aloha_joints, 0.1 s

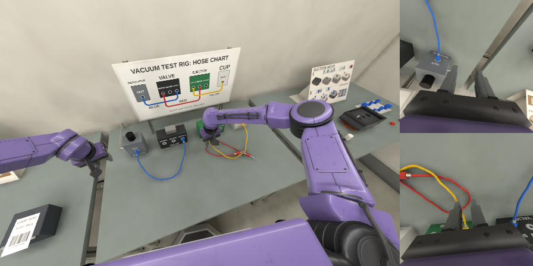R joints 99 29 58 86 -58 -74 60, 543 -141 77, 0 0 -100, -22 98 0, 24. L joints 158 46 4 124 83 49 -123, 470 344 179, 29 10 -95, -34 94 0, 40. Torso joints 806. Base. Head -10 50. Camera 126 -12 697, 63 -11 -77, -18 -98 0
[2.754, 0.797, 0.072, 2.160, 1.443, 0.856, -2.146, 0.43, 1.736, 0.503, 1.010, 1.504, -1.013, -1.296, 1.053, 0.25, 0.806, 0.000, 0.000, 0.000, -0.179, 0.880]

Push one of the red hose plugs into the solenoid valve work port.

[2.757, 0.798, 0.070, 2.161, 1.444, 0.857, -2.148, 0.43, 1.707, 0.479, 1.028, 1.478, -1.018, -1.302, 1.055, 0.25, 0.806, 0.000, 0.000, 0.000, -0.179, 0.878]
